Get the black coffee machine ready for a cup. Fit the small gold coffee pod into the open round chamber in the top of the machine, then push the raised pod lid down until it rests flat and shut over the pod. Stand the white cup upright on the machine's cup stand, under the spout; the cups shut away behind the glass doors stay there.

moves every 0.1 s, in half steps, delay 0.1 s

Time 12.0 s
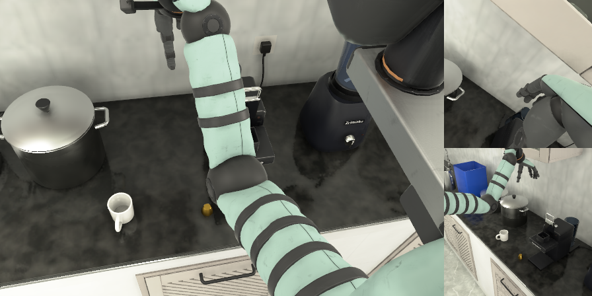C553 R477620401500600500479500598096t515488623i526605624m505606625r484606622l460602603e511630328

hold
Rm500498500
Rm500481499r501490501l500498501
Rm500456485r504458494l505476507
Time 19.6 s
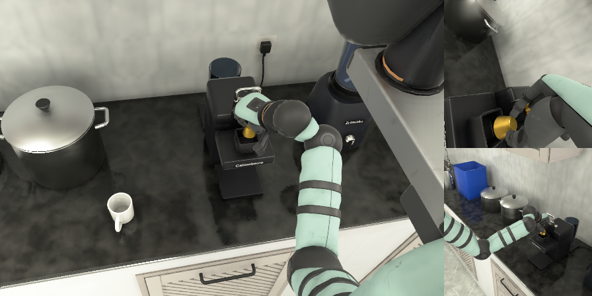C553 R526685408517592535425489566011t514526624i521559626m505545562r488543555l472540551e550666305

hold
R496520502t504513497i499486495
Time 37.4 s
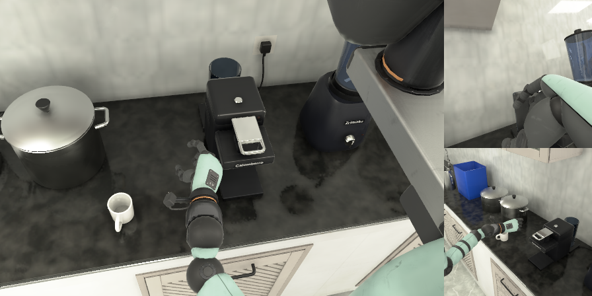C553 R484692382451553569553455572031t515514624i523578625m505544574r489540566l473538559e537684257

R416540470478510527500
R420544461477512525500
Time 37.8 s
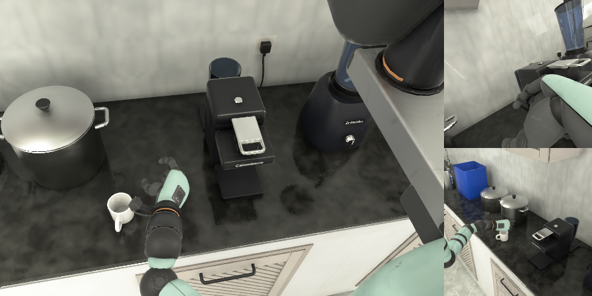C553 R464703374446554565568483571031t515514624i523578625m505544574r489540566l473538559e524681263

R433552442477522516500
R442546446480520510500
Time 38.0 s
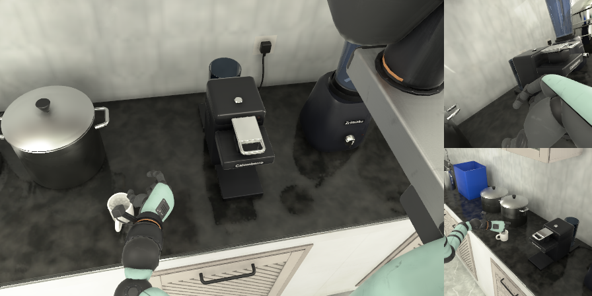C553 R456709367448555565575494566031t515514624i523578625m505544574r489540566l473538559e516679264

R455536460485516505500
R476520478
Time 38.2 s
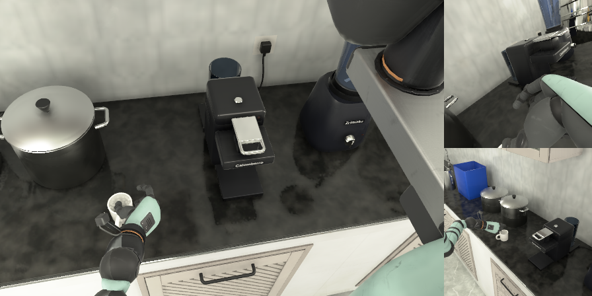C553 R452712363450557565578498562031t515514624i523578625m505544574r489540566l473538559e513678264

R493506495496502500500
hold
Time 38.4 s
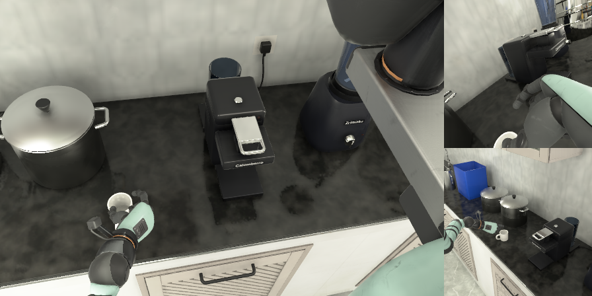C553 R450714361451558565580500560031t515514624i523578625m505544574r489540566l473538559e508676264

hold
hold
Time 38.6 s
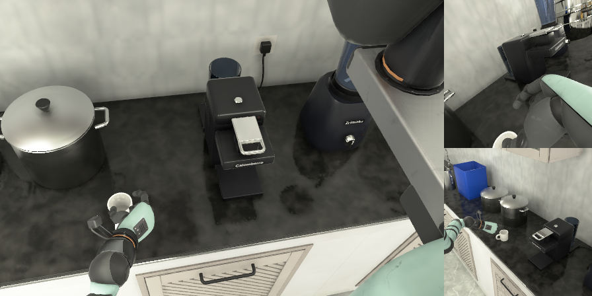C553 R450714361451559565580500560031t515514624i523578625m505544574r489540566l473538559e508676264

R500508500e498508501
R500526500e498526501
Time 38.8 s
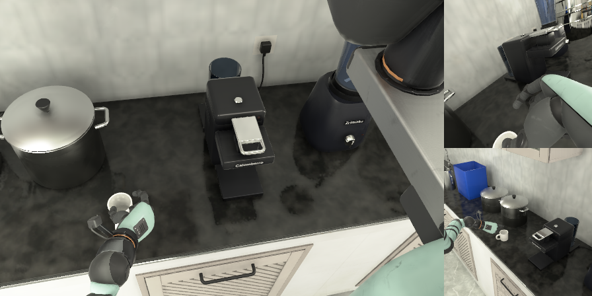C553 R450714361451559565580500560031t515514624i523578625m505544574r489540566l473538559e508676265

R500542500e498538501
R500550500e498540501
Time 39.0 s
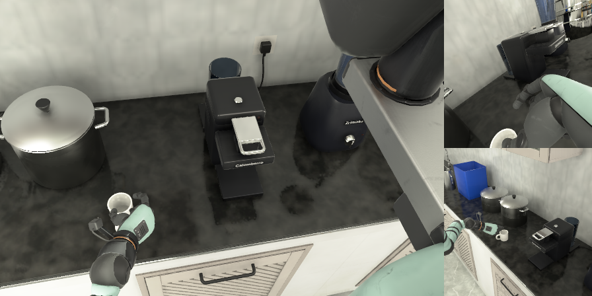C553 R450718361451559564580500560031t515514624i523578625m505544574r489540566l473538559e508679265

R500546500e498538501
R500540500e498538501
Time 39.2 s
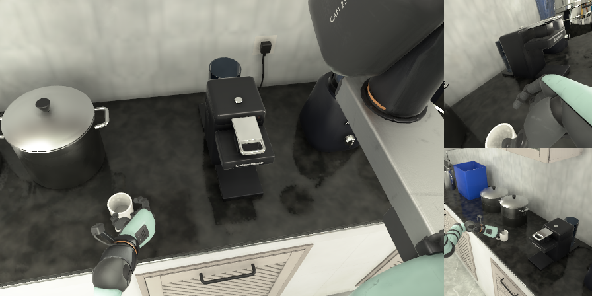C553 R450724361451559564580500560031t515514624i523578625m505544574r489540566l473538559e508683265

R500536500e498538501
R500530500e498538501
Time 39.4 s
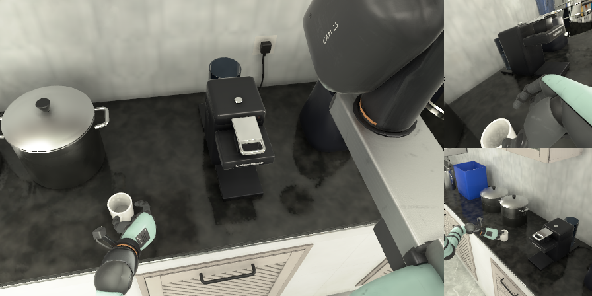C553 R450729361451559564580500560031t515514624i523578625m505544574r489540566l473538559e508689265

R500518500e500532500
hold
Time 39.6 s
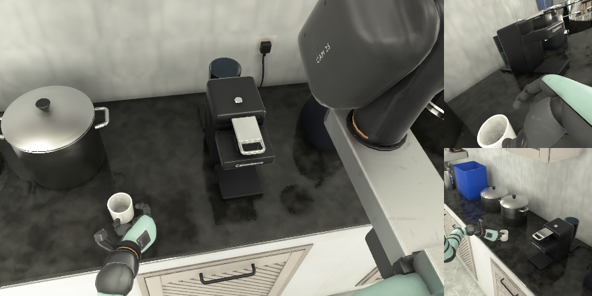C553 R450731361451559565580500560031t515514624i523578625m505544574r489540566l473538559e508693265

hold
hold
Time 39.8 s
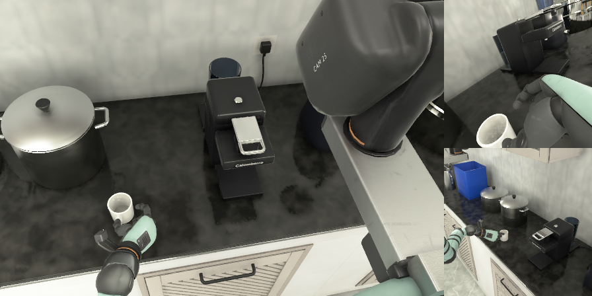C553 R450731361451559565580500560031t515514624i523578625m505544574r489540566l473538559e508694265

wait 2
Rt500499500i500503501m500500501
Rt500493501i501509502m500501514
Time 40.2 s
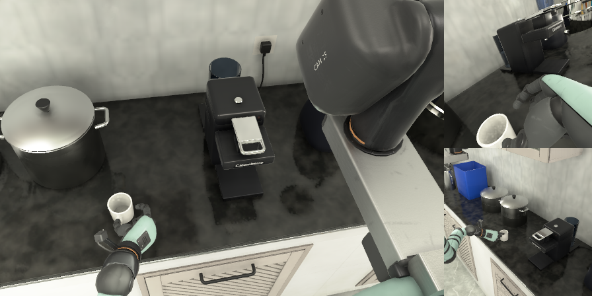C553 R450731361451559564580500560031t515514624i523578625m505544574r489540566l473538559e508693265

Rt500483501i502517501m500514535
Rt500478500i502522499m500545547
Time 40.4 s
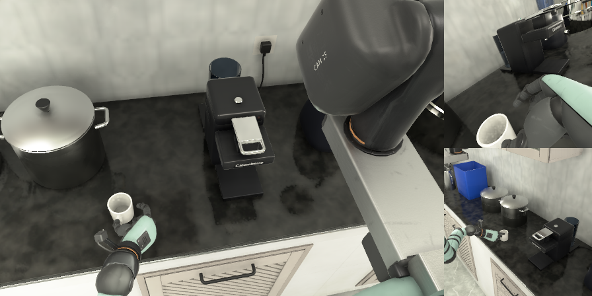C553 R450731361451559564580500560045t515507625i524588627m505545591r489540566l473538559e508693265

Rt500481498m500554535
Ri501510498m500547515
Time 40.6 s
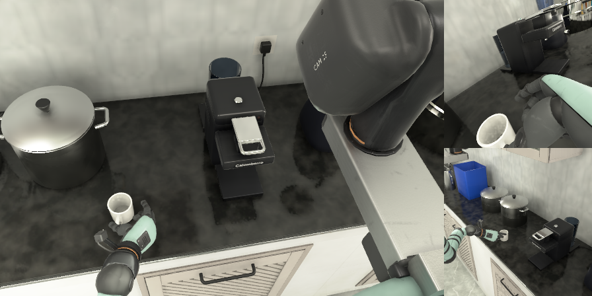C553 R450731361451559564580500560085t515492624i526603625m505582624r489540566l473538559e508693265

Rm500525502
Rm500510499
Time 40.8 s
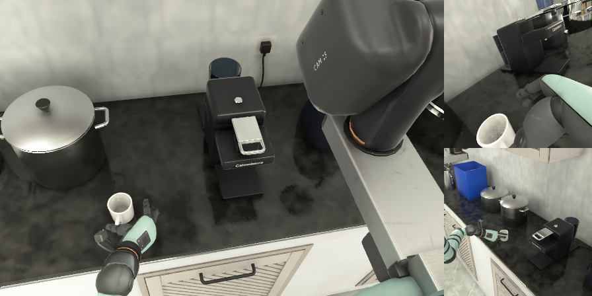C553 R450731361451559564580500560096t515489623i526604625m505600626r489540566l473538559e508693265

hold
hold
